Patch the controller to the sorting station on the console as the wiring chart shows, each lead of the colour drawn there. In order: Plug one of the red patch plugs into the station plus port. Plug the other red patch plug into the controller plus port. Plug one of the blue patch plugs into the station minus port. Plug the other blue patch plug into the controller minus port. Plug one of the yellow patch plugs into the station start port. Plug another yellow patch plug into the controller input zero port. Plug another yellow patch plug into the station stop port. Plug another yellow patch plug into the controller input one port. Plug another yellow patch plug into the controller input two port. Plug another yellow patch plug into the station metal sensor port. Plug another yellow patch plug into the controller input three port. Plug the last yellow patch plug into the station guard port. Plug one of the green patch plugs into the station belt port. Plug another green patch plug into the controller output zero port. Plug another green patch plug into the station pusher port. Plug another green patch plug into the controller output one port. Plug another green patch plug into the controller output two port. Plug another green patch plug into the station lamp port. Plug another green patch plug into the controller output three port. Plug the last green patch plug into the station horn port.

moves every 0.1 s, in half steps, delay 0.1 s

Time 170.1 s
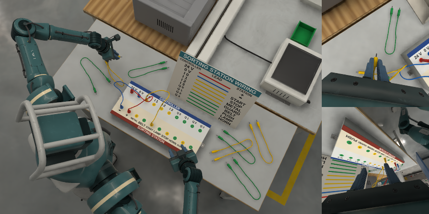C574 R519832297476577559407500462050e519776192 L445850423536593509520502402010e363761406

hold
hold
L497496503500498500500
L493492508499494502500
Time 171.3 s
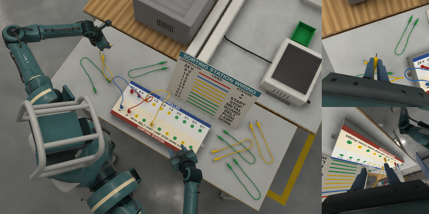C574 R519832297476577559407500462050e519777192 L433838434525596515548501412010e353766401

L474462524495468507500
L478460517495468507500
L482458513496468505500
L485458507496466505500
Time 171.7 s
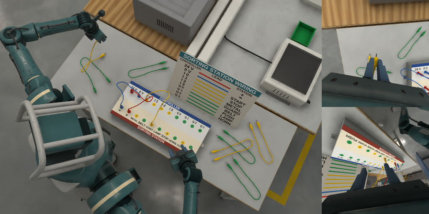C574 R519832297476577559407500462050e519777192 L428830439517597516567500426010e350766400

L483458504496464505500
L483458504496464505500
L483458504494466504500
L486458503494466504500
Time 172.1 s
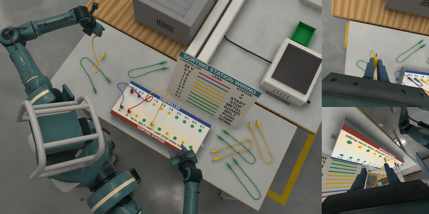C574 R519832297476577559407500462050e519777192 L424820440510598517585501447010e350766400

L486460503494464504500
L486460503494464504500
L486460503493464502500
L486462503493466502500
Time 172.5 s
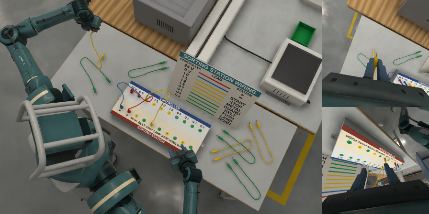C574 R519832297476577559407500462050e519777192 L421811440503599514596501471010e351764400

L487462501493466502500
L487462499493464502500
L491464496493464502500
L493466495491466501500
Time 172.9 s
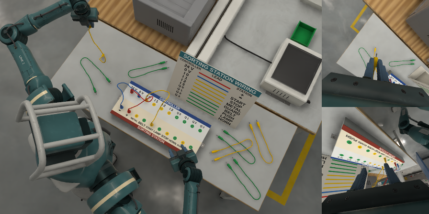C574 R519832297476577559407500462050e519777192 L418803440500600509600500498010e352763401

L494470493492466499500
L497474490490466498500
L498474489490468498500
L500474489490468498500
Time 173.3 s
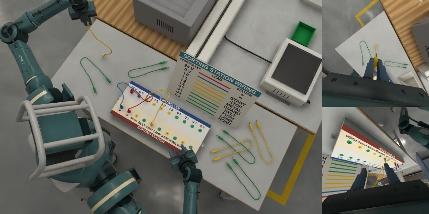C574 R519832297476577559407500462050e519777192 L417796438499600502597500524010e354761402

L500472489491466496500
L502472490491466496500
L500474489491466496500
L500474489491466495500
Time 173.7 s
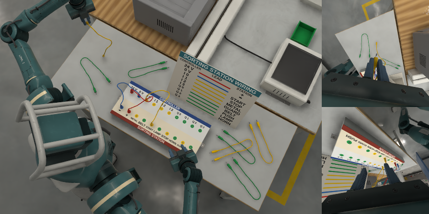C574 R519832297476577559407500462050e519777192 L417790436502600495588501547010e355760402

L501474492491466495500
L501474492491468495500
L501474492493468495500
L499474491494466493500
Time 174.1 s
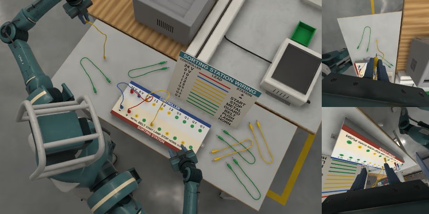C574 R519832297476577559407500462050e519777192 L418785434508599490573501568010e354759402

L501472492495466492500
L500472494495466492500
L502472494493466491500
L502474494493468491500
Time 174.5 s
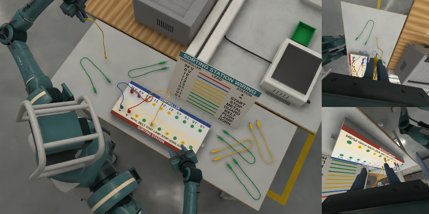C574 R519832297476577559407500462050e519777192 L418779432517598490553500585010e353760401

L502474494495468492500
L503476493495470490500
L504476489496472488500
L505476487498472489500
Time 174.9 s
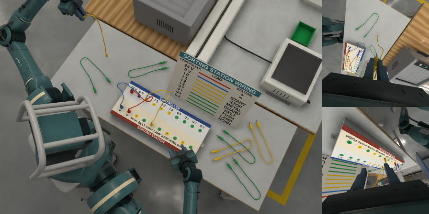C574 R519832297476577559407500462050e519777192 L418773431526596491532500595010e351761400

L505476487498474489500
L505478487496476488500
L505480487497474486500
L504480489499474487500
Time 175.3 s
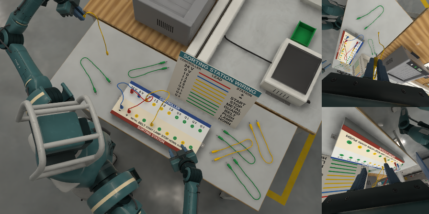C574 R519832297476577559407500462050e519777192 L420768427538593496510500600010e348764398

L504480489499476487500
L506480489499476487500
L506480489501474487500
L504480489501474487500
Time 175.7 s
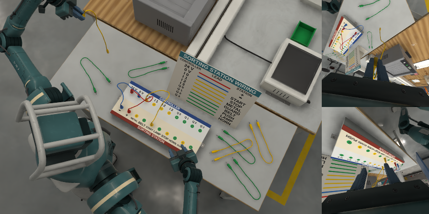C574 R519832297476577559407500462050e519777192 L421763425546588504490500600010e346766397

L502478488503474486500
L502478488503476486500
L502478488503476486500
L504480491502476488500
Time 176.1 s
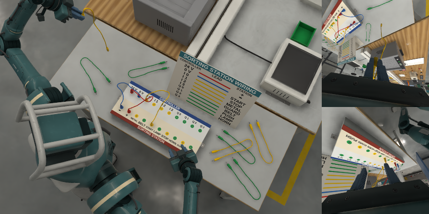C574 R519832297476577559407500462050e519777192 L422759422553583516471500596010e344768395

L503482493504480491500
L502484494503484493500
L501490496502488494500
L501494498501494496500
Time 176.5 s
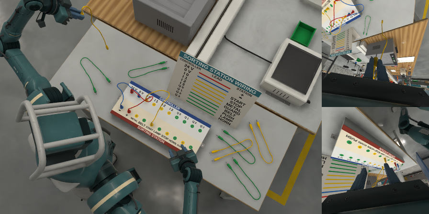C574 R519832297476577559407500462050e519777192 L422756421556580524460500592010e343769395

hold
hold
hold
L500500500500498500500
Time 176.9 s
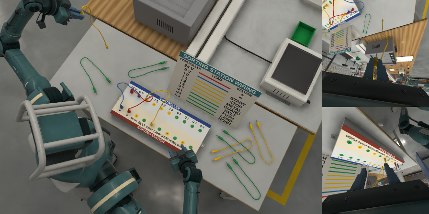C574 R519832297476577559407500462050e519777192 L422755421556579525459500591010e343769395

hold
B500499501
B499496507
B497490517
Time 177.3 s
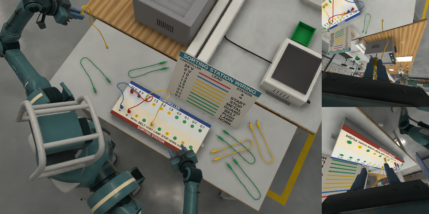C574 R519832297475577559408500462050e519777192 L422755421556579526457500591010e343769394

B496482527
L500498496 B495476536
B494472543
B494468549
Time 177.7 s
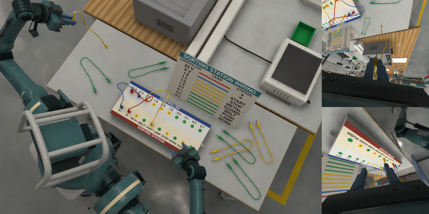C574 R521832299470577557411500454050e529777194 L413755413553579531450500586010e338769382

B494466552
B494465554
B493466553
B494468550
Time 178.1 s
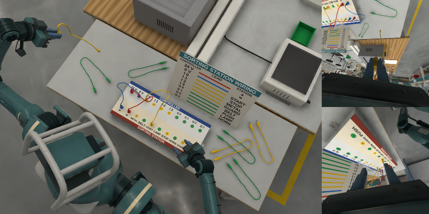C574 R525832302462577551420500440050e548777199 L400755397548579539437500577010e330769356

B494472544
B495476537
B496482529
B498488519
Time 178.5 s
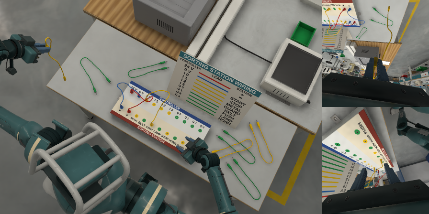C574 R527832304455577546428500431050e564777206 L391755383542579545427500569010e327769332

B499495509
hold
hold
hold
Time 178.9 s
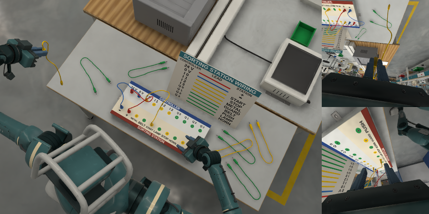C574 R527832305454577545430500429050e568777209 L389755381541579546426500567010e327769325

hold
hold
hold
hold
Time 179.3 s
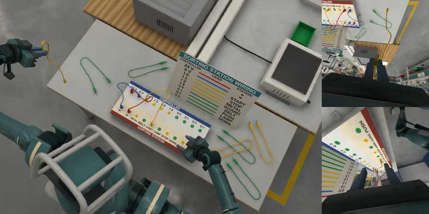C574 R527832305454577545430500429050e568777209 L389755381541579546426500567010e327769326

hold
hold
hold
hold
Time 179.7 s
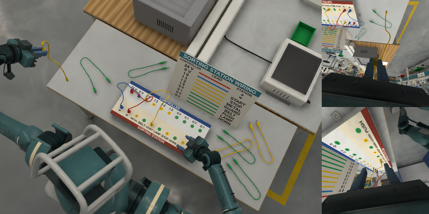C574 R527832305454577545430500429050e568777209 L389755381541579546426500567010e327769325

hold
hold
hold
hold
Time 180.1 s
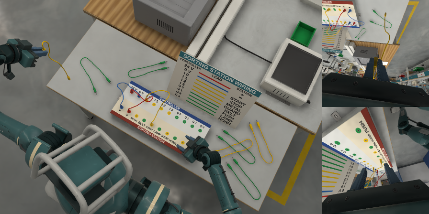C574 R527832305454577545430500429050e568777209 L389755381541579546426500567010e327769325

hold
hold
hold
hold
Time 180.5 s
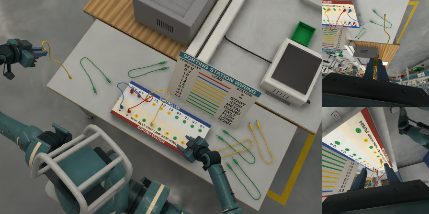C574 R527832305454577545430500429050e568777209 L389755381541579546426500567010e327769325

hold
hold
hold
hold
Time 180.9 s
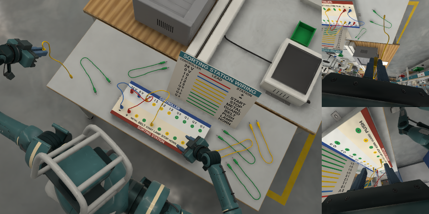C574 R527832305454577545430500429050e568777209 L389755381541579546426500567010e327769325

hold
hold
hold
hold
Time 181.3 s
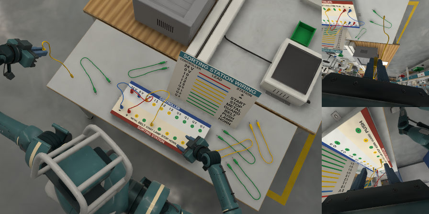C574 R527832305454577545430500429050e568777209 L389755381541579546426500567010e327769325

hold
hold
hold
hold
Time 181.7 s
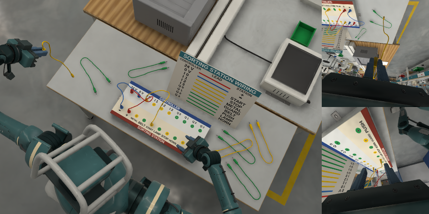C574 R527832305454577545430500429050e568777209 L389755381541579546426500567010e327769325

hold
hold
hold
hold
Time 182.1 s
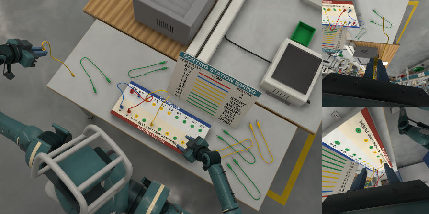C574 R527832305454577545430500429050e568777209 L389755381541579546426500567010e327769325

hold
hold
hold
hold
